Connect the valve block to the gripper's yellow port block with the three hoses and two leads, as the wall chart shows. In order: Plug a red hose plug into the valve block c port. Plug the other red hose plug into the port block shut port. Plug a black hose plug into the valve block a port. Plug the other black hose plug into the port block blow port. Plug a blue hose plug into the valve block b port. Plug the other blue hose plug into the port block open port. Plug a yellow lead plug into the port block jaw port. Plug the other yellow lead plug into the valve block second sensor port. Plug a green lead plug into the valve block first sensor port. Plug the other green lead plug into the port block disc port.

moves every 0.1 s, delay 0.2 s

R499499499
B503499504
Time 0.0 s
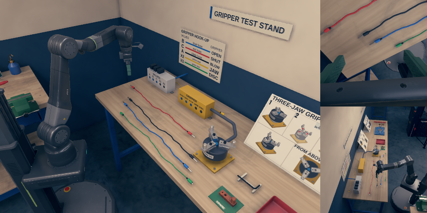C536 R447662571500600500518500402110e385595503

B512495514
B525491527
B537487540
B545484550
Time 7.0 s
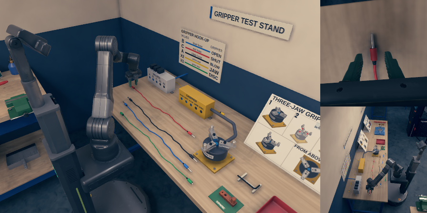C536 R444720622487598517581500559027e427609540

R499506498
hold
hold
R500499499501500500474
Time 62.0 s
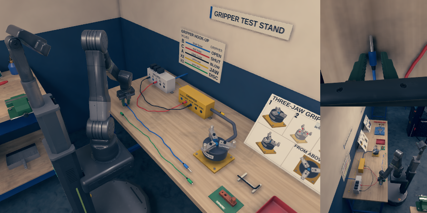C536 R437723566488598517583500556027e423590506

R500500499500500500473
hold
hold
hold
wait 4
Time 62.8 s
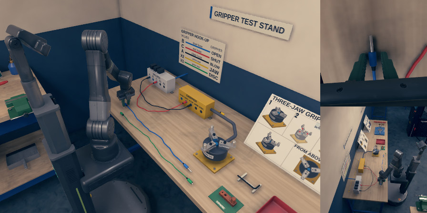C536 R437724566488598517583500556015e423590506

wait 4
R501499499
hold
hold
hold
R500492501500501500500
R500484503500503500500
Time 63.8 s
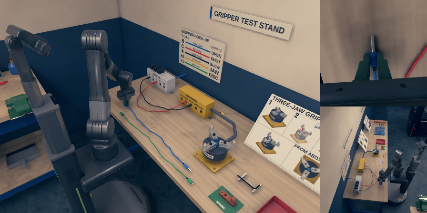C536 R437724566488598517583500556013e423590506

R501476506500506500500
R501472511500509500500
R502476518500512500500
R503483524500514500500
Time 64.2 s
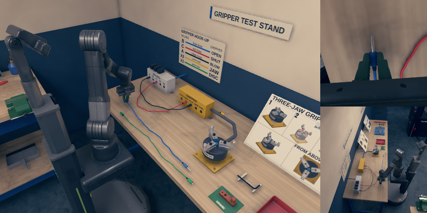C536 R437714569490598518587500549013e422588499

R504487526500516501500
R506488526501516500500
R507490526501516500500
R507493527500516500500
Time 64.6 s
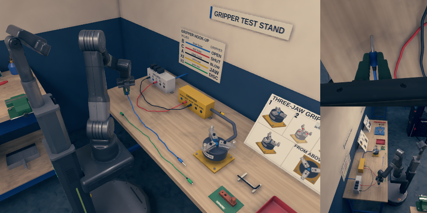C536 R439707580494598520596500527013e421589502

R508494527500516500500
R509494527500516500500
R511494526501516500500
R512495524501516500500
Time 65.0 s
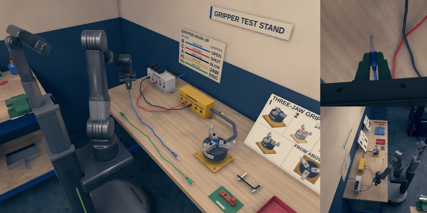C536 R443705593499598520600500502013e422592510

R513496522500516500500
R513497521500516500500
R513498520500516500500
R513498518500516500500
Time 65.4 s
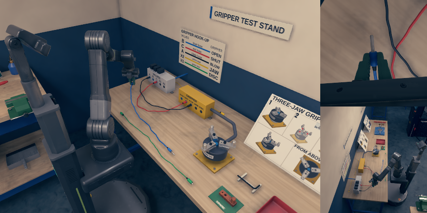C536 R448703604504598520597501477013e423595518

R514499517501515499500
R514501516501515499500
R514502515500516500500
R514502515500516500500
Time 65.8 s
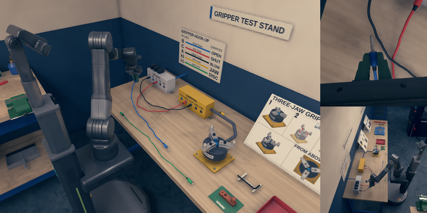C536 R454703612509598519589500455013e425599525

R515504514500516500500
R516505514501516500500
R518507515501516500500
R520510515500515500500
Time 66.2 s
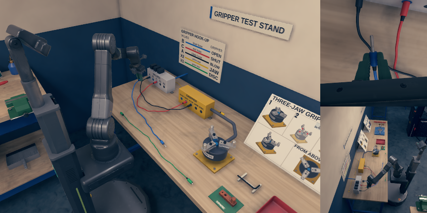C536 R461705619513598516575500434013e427604533

R519513513500512500500
R514515510500508500500
R508513506501504499500
R505509502501502499500
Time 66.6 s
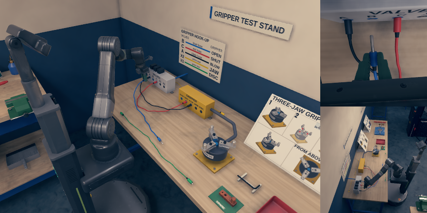C536 R469711625516598512561500421013e431611541

R503504500
hold
hold
hold
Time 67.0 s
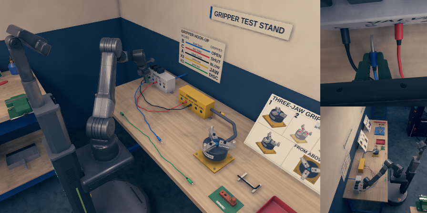C536 R470714626517598513560500420013e431612543

hold
hold
R499498498
hold
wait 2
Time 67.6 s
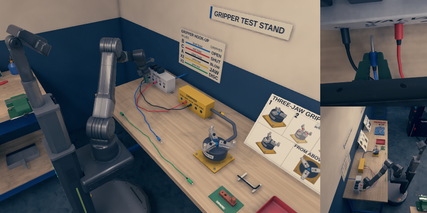C536 R470714626517598513560500420013e431612543

R503499501500501501500
R506500502
R507500503499500501500
R506499503
R506499504
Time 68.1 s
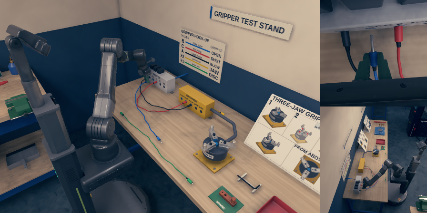C536 R472714627516598512559500419013e433614544

R506500504
R506499504
R506499504
R506499504
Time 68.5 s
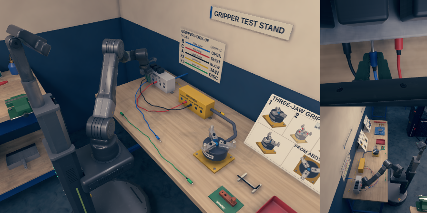C536 R475714629516598512560500420013e434616546

R508500504
R508500504
R508500504
R509500506501500499500
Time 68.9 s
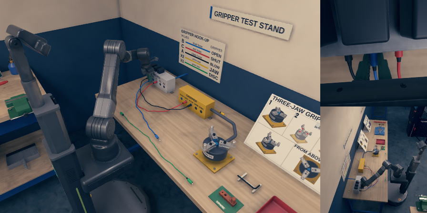C536 R477714631515598511560500420013e436617548

R510500507
R508500505
hold
hold
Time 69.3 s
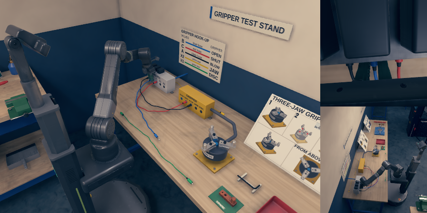C536 R479714633516598511559500420013e436619549

R503500501
R501500500
R500500499
R498500498
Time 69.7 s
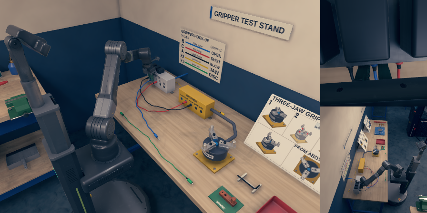C536 R479714633516598512560500420013e436619549

hold
hold
R499499497500500501515
R499499497500500501513
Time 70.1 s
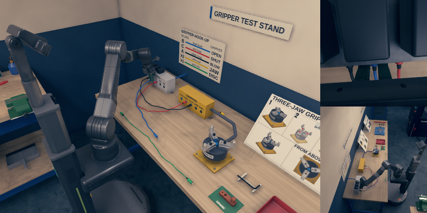C536 R479714633516598512560500420013e436618548

hold
hold
hold
R499499499
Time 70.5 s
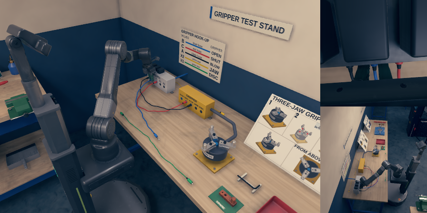C536 R479714632516598512560501420026e436618548

R499496498
R497489496
R496483495
R496482496
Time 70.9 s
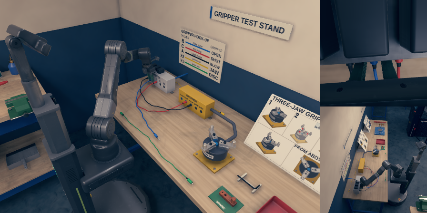C536 R478711632515598512560501420026e436617547

R497487498
R498493499
hold
hold
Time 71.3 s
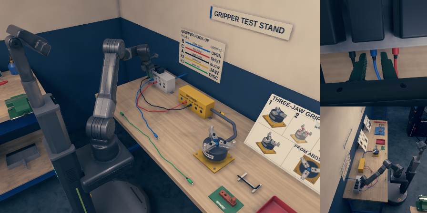C536 R477707631515598512560501420026e435615545

R500499498
R499497494500501499505
R497493485500504499500
R493488474500507500506
R490484464500509500500
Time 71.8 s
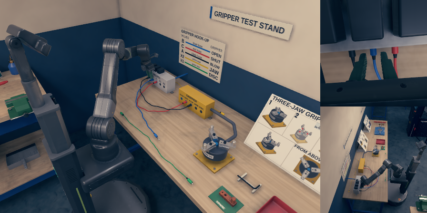C536 R476706628517598512557500418031e434612543

R490483458500511500500
R492484456500512500500
R495488456500513500500
R496494455500515500505
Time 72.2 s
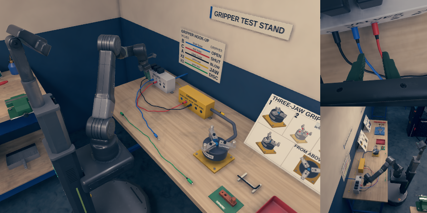C536 R473700614518598510546500411032e430602529

R498498454500515500500
R501500455499515500497
R502500456499515500500
R502500458500515500500
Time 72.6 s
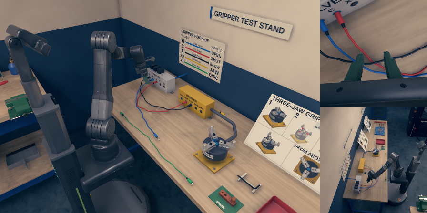C536 R472698594520598506525501403037e428594515

R502500459500515500507
R504500459499516500500
R505500458499516500500
R506499458500515500500
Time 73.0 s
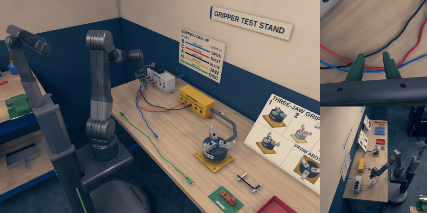C536 R473698576521598501501501400034e427590504

R507499459500515500500
R507501459499515500500
R507503460499515500500
R508503460500515500500
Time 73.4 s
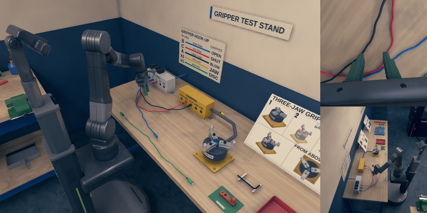C536 R476698557520598496477501403034e426587494

R509503460500515500500
R510504460500515500500
R509504460499515500500
R508504458499516500500
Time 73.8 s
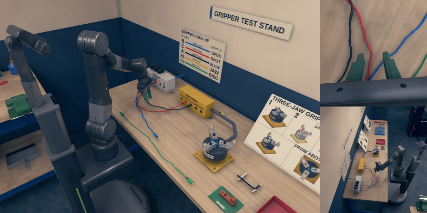C536 R479700540518598491455500411034e426586485

R507505457500516500500
R507506456500515500500
R508506456499515499500
R508506456499515499500
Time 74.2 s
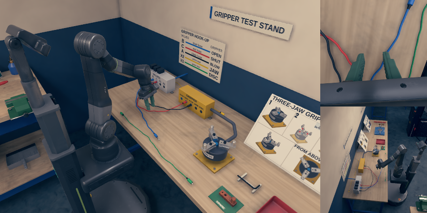C536 R483702521515598487435500424034e424585479

R508509457499514500500
R508515459499513500500
R507519465500511500500
R505520473500509500500
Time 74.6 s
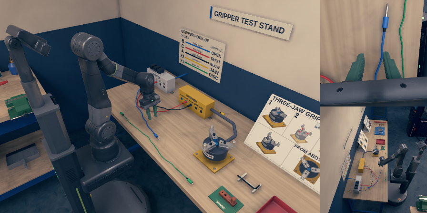C536 R487706501512598484420500440034e424585476

R503517480499506499500
R502512486499504499500
R501506491
R500502496500501500500
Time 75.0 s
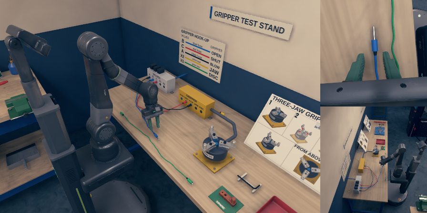C536 R489715489510598482413500451034e429585479

hold
hold
hold
hold
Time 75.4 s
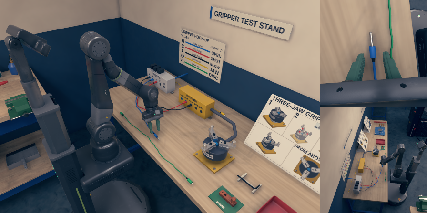C536 R489715488510598482412500452034e430585479

R500501501
R501501501
hold
hold
hold
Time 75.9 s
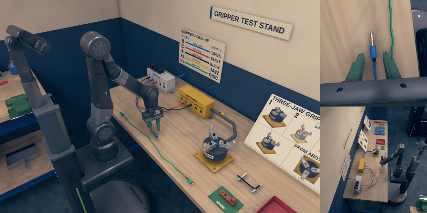C536 R489715489510598482412500452034e430586480

R500503500500500500503
R501507500500500500496
R502510499
R502512498500499500493
R501512498
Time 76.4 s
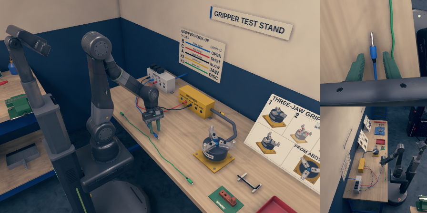C536 R489718489510598482412500452034e433586482

R500510498
R499507499
R500505500
R500503500
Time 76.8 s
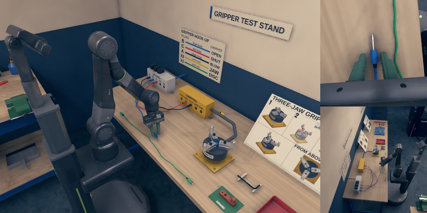C536 R490723488510598482413500451027e438587485

hold
hold
R500499500500500500473
hold
hold
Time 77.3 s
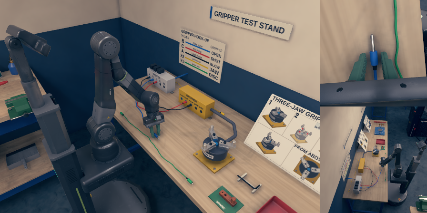C536 R490724488510598482413500451027e439587486

R499500500
hold
hold
hold
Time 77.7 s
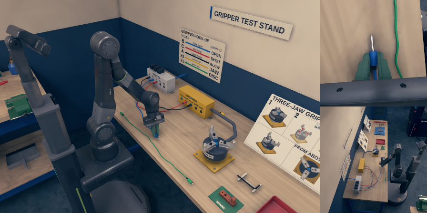C536 R490724488510598482413500451013e439587486

hold
R500492500500498500500
R501484502500496500500
R503475505500493500500
R506470510500490500500
R507474515500487500500
